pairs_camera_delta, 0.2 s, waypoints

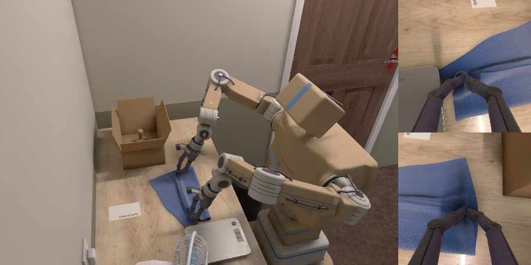R -90 177 1515, -48 78 40, -30 -57 77, 0, tips 0 -7 147, 0 10 148. L -28 322 1310, -46 69 56, -11 -67 74, 0, tips 0 7 147, 0 -10 148. Camera 1071, 1 -80 -59

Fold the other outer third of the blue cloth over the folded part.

R: position x=+1 y=+0 z=+0 rotation rx=+0.0 ry=-2.0 rz=-1.5 thumb thumb_x=+0 thumb_y=+30 thumb_z=-19 index index_x=+0 index_y=-43 index_z=-30 | L: position x=+13 y=-1 z=+4 rotation rx=+0.9 ry=-0.2 rz=-3.1 grip=-1 thumb thumb_x=+0 thumb_y=-30 thumb_z=-20 index index_x=+0 index_y=+44 index_z=-31
